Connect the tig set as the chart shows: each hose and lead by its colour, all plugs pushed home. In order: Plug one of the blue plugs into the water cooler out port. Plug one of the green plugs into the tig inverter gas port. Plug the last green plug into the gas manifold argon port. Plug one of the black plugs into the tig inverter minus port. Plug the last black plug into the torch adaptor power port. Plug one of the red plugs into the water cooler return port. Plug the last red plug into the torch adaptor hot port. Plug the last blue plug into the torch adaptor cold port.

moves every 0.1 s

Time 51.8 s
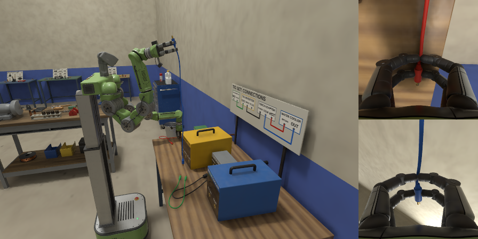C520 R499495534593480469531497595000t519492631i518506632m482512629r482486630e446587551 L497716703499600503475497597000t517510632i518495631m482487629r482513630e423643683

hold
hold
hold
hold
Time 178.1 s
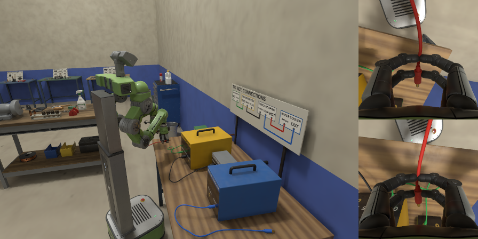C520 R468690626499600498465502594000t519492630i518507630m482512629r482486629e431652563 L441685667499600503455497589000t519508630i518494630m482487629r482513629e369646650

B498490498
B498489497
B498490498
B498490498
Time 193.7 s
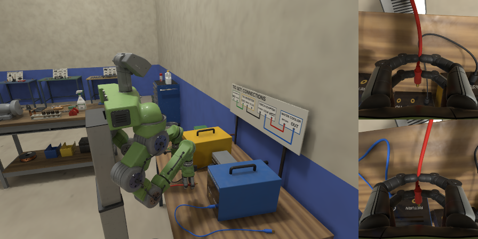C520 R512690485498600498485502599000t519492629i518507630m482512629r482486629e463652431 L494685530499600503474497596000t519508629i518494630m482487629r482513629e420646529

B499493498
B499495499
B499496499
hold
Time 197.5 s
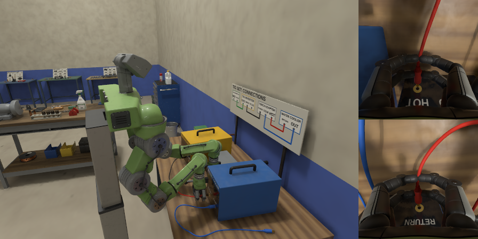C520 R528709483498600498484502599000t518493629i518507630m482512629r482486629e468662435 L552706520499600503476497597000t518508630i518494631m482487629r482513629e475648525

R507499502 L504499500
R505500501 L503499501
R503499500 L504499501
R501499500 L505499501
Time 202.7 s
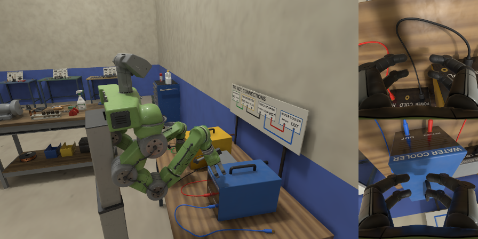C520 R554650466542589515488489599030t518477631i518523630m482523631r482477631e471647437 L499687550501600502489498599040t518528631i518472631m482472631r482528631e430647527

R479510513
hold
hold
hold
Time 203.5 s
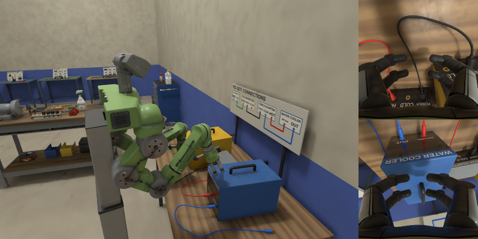C520 R553650473537591516488487598030t518477631i518523630m482523631r482477631e473645438 L501687549501600502489498599040t518528631i518472631m482472631r482528631e431647527

R539476513501501497500 L478497514501502501500
R544478503500502497500 L480498512501502501500
R544483490499503497500 L484499510
R543491475497503497500 L491499505500501501500
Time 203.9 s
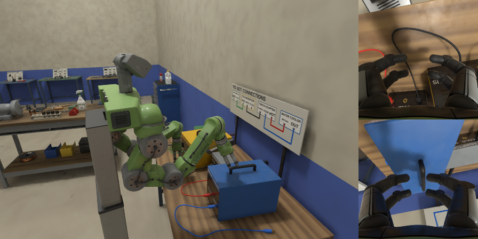C520 R571642473540591514491489599030t518477631i518523630m482523631r482477631e489639443 L493687554501600502492498600040t518528631i518472631m482472631r482528631e426647525

R541498464496504498500 L496499501
R536505456495504500500
R531510453495504502500
R527517453495504503500
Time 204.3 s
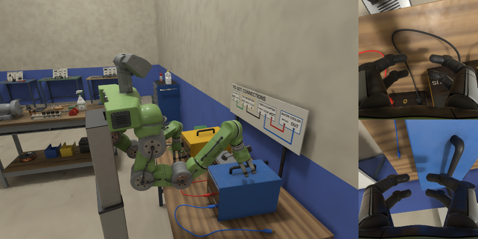C520 R586645455538592506496495600030t518477631i518523630m482523631r482477631e500636442 L493687554500600502492498600040t518528631i518472631m482472631r482528631e426647525

R525523454496505505500
R523529458496505508500
R522535464497504511500
R521543470498504513500
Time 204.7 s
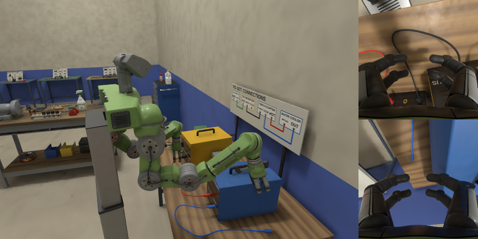C520 R596658438525597500502499600030t518477631i518523630m482523631r482477631e509636437 L493687554500600502492498600040t518528631i518472631m482472631r482528631e426647525

R519549475499504514500
R515553483499503513500
R510555490499502512500
R506557495500502510500
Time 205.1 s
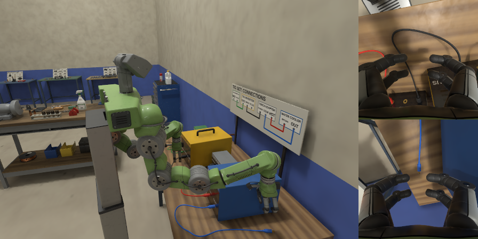C520 R601679432507600498506501600030t518477631i518523630m482523631r482477631e520638435 L493687554500600502492498600040t518528631i518472631m482472631r482528631e426647525

R503558498500502508500
R501557501500501505500
R499552503500501502500
R498539503
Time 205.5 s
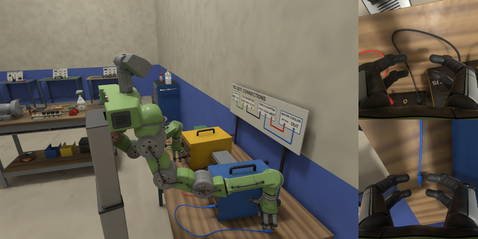C520 R602704432497600498508502600030t518477631i518523630m482523631r482477631e524644435 L493687554500600502492498600040t518528631i518472631m482472631r482528631e426647525

R498524502
R498511501
R498505501
hold
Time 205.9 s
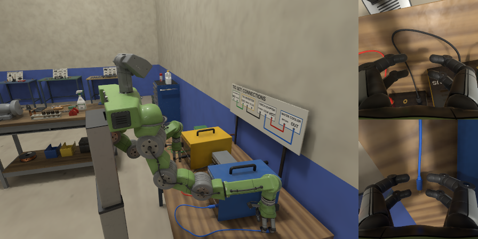C520 R602709433498600498508502600030t518477631i518523630m482523631r482477631e523647435 L493687554500600502492498600040t518528631i518472631m482472631r482528631e426647525

hold
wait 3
R498499500
hold
R498499501
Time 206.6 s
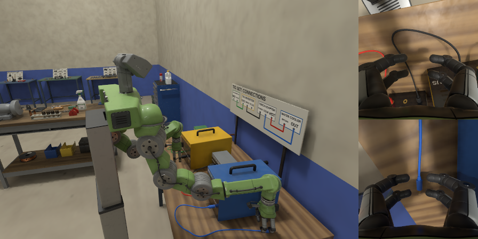C520 R602709433498600498508502600030t518477631i518523630m482523631r482477631e522647435 L493687554500600502492498600040t518528631i518472631m482472631r482528631e426647525

hold
hold
hold
R498511501500499500500t500502499i500498499m500498499r500502499
R498523503t500505498i500494498m500494498r500506498
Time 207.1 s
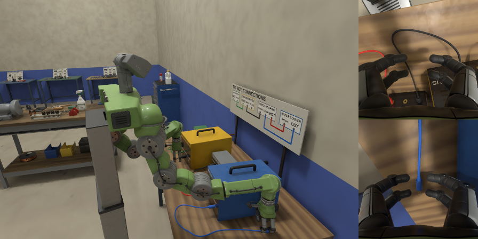C520 R602710433498600498507502600029t518477631i518523630m482523631r482478631e522648435 L493687554500600502492498600040t518528631i518472631m482472631r482528631e426647525

R498524503t500502499i500498499m500498499r500502499
R499517502t500505498i500494497m500493497r500507497
R499510501t500503501i500497501m500497501r500503501
R499504501i500497502m500497502r500503502
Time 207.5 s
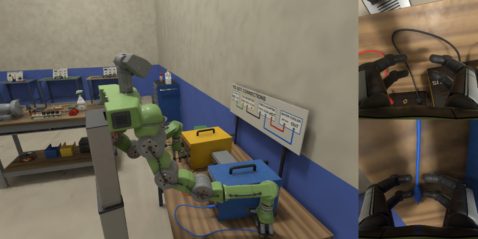C520 R602719434498600498507502600020t518482629i518518628m482517628r482483629e522650436 L493687554500600502492498600040t518528631i518472631m482472631r482528631e426647525

R499500500t500502501i500498502m500497502r500503502
Rt500503501i500496501m500496501r500504501
Rt500504500i500495500m500495500r500505500
Rt500504500i500495500m500500499r500500499
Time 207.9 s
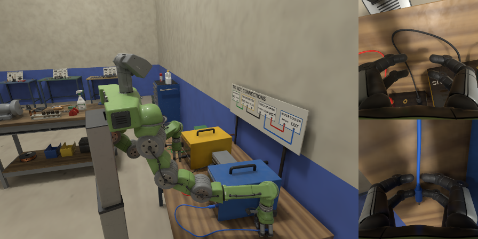C520 R602719434498600498507502600013t518485631i518514631m482515631r482486631e522650436 L493687554500600502492498600040t518528631i518472631m482472631r482528631e426647525

Rt500504500i500495500m500500499r500500499
Rt500504500i500495500
Rt500504500i500495500
Rt500504500i500495500
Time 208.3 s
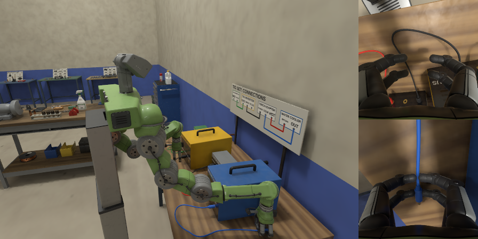C520 R602719434498600498507502600002t518490631i518509631m482515631r482485631e522650436 L493687554500600502492498600040t518528631i518472631m482472631r482528631e426647525

Rt500504500i500495500
Rt500505499i500494499
Rt500502497i500495497m500497498r500503498
Rt500511491i500483488m500484491r500516491
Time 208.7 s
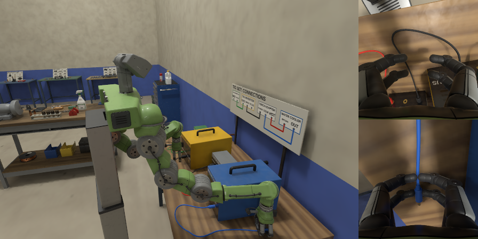C520 R602719434498600498507502600000t518491633i518507632m482515631r482485631e522650436 L493687554500600502492498600040t518528631i518472631m482472631r482528631e426647525

Rt500518485i500474477m500474482r500526482
Rt500522482i500470473m500471478r500529478
hold
R499493500
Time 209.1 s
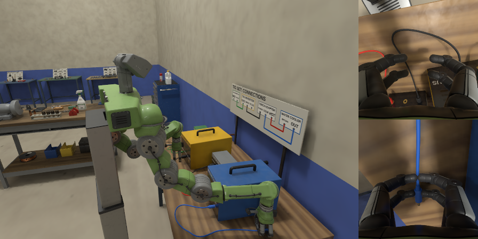C520 R602719434498600498507502600000t518492632i518507631m482513630r482486630e522650436 L493687554500600502492498600040t518528631i518472631m482472631r482528631e426647525

R499484499
R499475498r500530477
R498469497
R499469497
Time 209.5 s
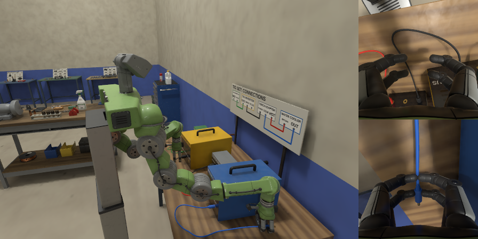C520 R602710433499600498507502600000t518492632i518507631m482513630r482486630e522648435 L493687554500600502492498600040t518528631i518472631m482472631r482528631e426647525

R500473498
R500482500
R500491500
R499497500500500501500
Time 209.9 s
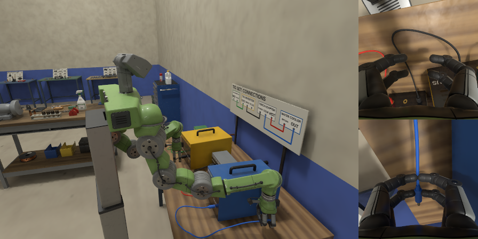C520 R602702433499600499507502600000t518492632i518507631m482513630r482486630e523645435 L493687554500600502492498600040t518528631i518472631m482472631r482528631e426647525

hold
hold
R497487500500500498500
R496474499500500497500
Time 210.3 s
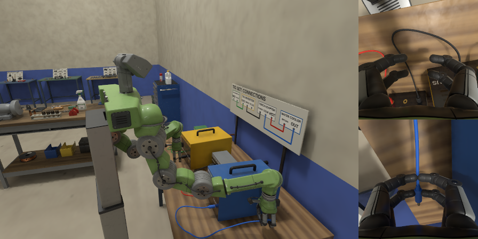C520 R602701432499600498507502600000t518492632i518507631m482513630r482486630e522645435 L493687554500600502492498600040t518528631i518472631m482472631r482528631e426647525

R495459499500499495500
R494449499500499493500
R493443500499499492500
R491441502499499491500
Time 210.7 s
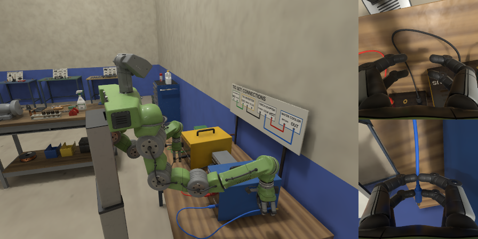C520 R600681432509600498506501600000t518492632i518507631m482513630r482486630e518642435 L493687554500600502492498600040t518528631i518472631m482472631r482528631e426647525

R489442506500498488500
R486444510500497486500
R483447514500497485500
R480451518500497485500
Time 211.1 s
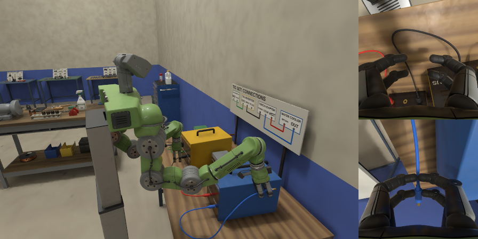C520 R596657436529596499503500600000t518492632i518507631m482513630r482486630e510639436 L493687554500600502492498600040t518528631i518472631m482472631r482528631e426647525

R478459525501496486500e473496507 Le500501500
R477466533503496489500
R476474541504495492500
R474481546505495494500
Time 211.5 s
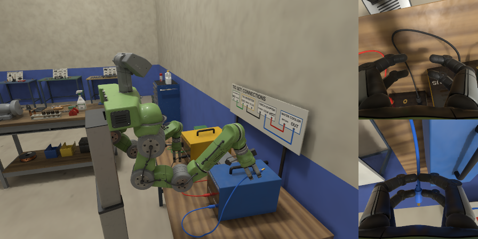C520 R587642449545589504497497600000t518492631i518507632m482513630r482486630e500639440 L493687554500600502492498600040t518528631i518472631m482472631r482528631e426647525

R472486549506495495500
R470490548506495496500
R467495547507495498500
R465500546507495500500i500469472
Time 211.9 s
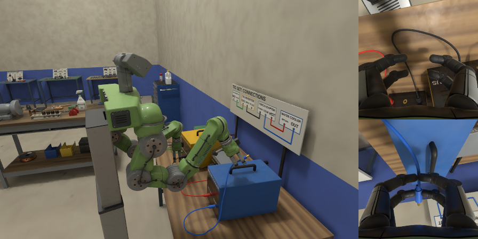C520 R575637469550585514490490599000t518492631i518507632m482513630r482487630e492642444 L493687554500600502492498600040t518528631i518472631m482472631r482528631e426647525

R464504545507494502500
R464505544507494502500
R467508545506495504500
R470512545505495505500
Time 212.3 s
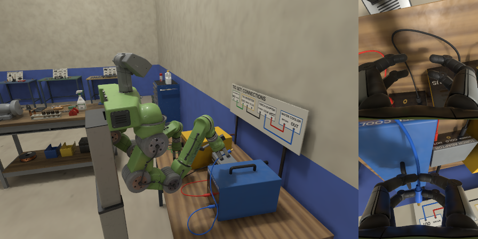C520 R562639486548585524484482597000t518492631i518507632m482513630r482487630e486646446 L493687554500600502492498600040t518528631i518472631m482472631r482528631e426647525

R472515546505495506500
R472518546504495507500
R474521545503495508500
R477524543501496508500
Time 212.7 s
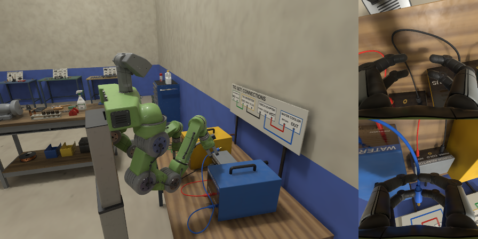C520 R549648508537587532479475594000t518492631i518507632m482513630r482487630e485649450 L493687554500600502492498600040t518528631i518472631m482472631r482528631e426647525

R481531540498496509500
R485537537495496510500
R488542534493497510500
R490545532492497510500
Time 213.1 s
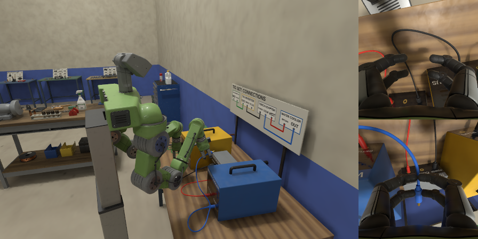C520 R542663524523594526478479595000t518492632i518507632m482513630r482487630e487652458 L493687554500600503492497600040t518528631i518472631m482472631r482528631e426647525

R491547529491497510500
R491548526490498511500
R493551522488499511500
R497552517488499511500
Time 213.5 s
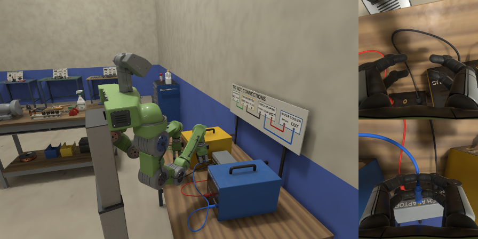C520 R538684535508599511478491597000t518492632i518507631m482513630r482487630e491653467 L493687554500600503492497600040t518528631i518472631m482472631r482528631e426647525

R502548511490500509500
R508541507492500507500
R513531505495500505500
R517522504
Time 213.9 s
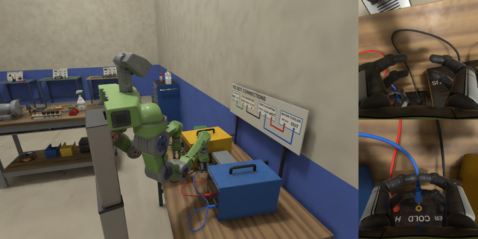C520 R540702538497600498478502597000t518492632i518507631m482513630r482487630e497652475 L493687554500600502492498600040t518528631i518472631m482472631r482528631e426647525

R517515503
R514511502
R508506501
R504502500
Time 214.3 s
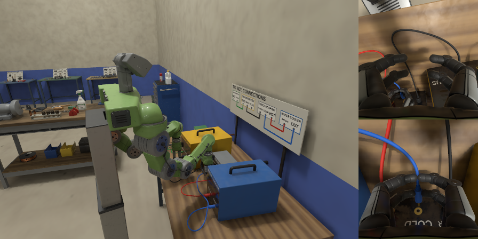C520 R546708540496600498478501597000t518492632i518507631m482513630r482487630e500652478 L493687554500600502492498600040t518528631i518472631m482472631r482528631e426647525

hold
R500500499
hold
hold
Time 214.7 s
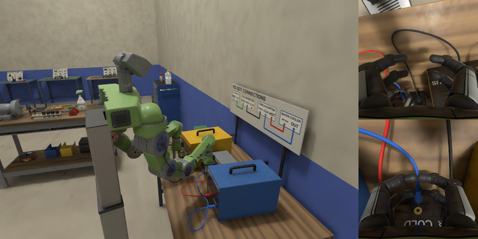C520 R546708540496600498478501597000t518492632i518507631m482513630r482487630e500652478 L493687554500600502492498600040t518528631i518472631m482472631r482528631e426647525

hold
hold
R500499498
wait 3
R506498499499501501500
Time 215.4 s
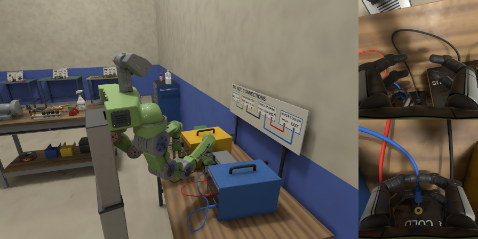C520 R546708540496600498478501597000t518492632i518507631m482513630r482487630e500652477 L493687554500600502492498600040t518528631i518472631m482472631r482528631e426647525

R512498499
R512498499
R507499500
R503499500
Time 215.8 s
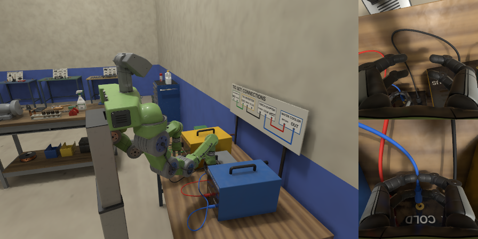C520 R551708540495600497479502598000t518492632i518507631m482513630r482487630e503650479 L493687554500600502492498600040t518528631i518472631m482472631r482528631e426647525

R502499500
R504499500
R506499501
R505499501
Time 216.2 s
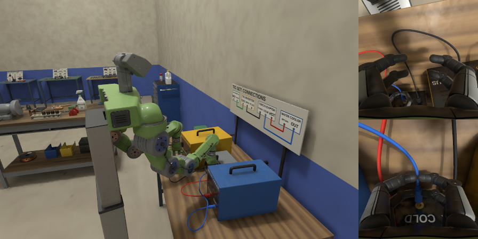C520 R551708540495600497478502598000t518492632i518507631m482513630r482486630e504649480 L493687554500600502492498600040t518528631i518472631m482472631r482528631e426647525

R505498500
Rm500471478
hold
hold
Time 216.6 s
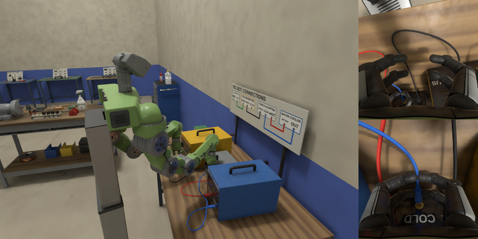C520 R551708540495600497479502598000t518492632i518507631m482513630r482486630e505649480 L493687554500600502492498600040t518528631i518472631m482472631r482528631e426647525

R501498499m500471477
R498498498
R497500499
R497501500
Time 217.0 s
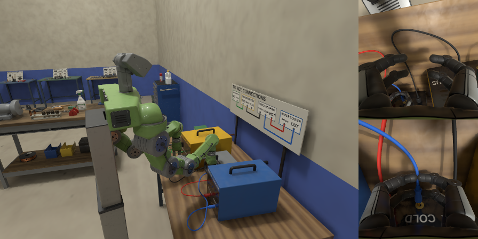C520 R551708540495600497479502598000t518492632i518507631m482513630r482486630e504649480 L493687554500600502492498600040t518528631i518472631m482472631r482528631e426647525

R498500500
R500499500
R504499500
R506499500
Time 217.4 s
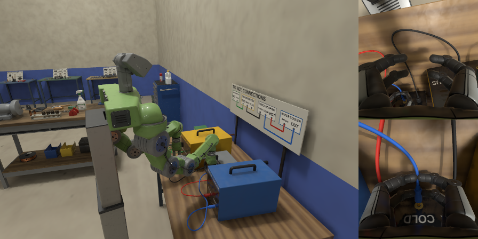C520 R552708541496600497479502598000t518492632i518507631m482513630r482486630e504649480 L493687554500600502492498600040t518528631i518472631m482472631r482528631e426647525

R504500499
hold
hold
R505499500
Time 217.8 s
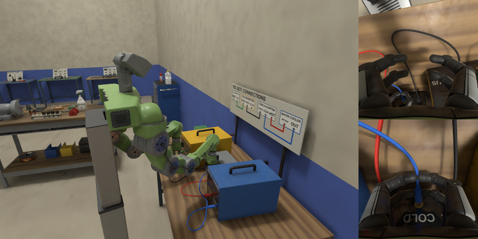C520 R552708541495600497478502598000t518492632i518507631m482513630r482486630e505649480 L493687554500600502492498600040t518528631i518472631m482472631r482528631e426647525

R508500501
R511499501
R511499501
R513499502
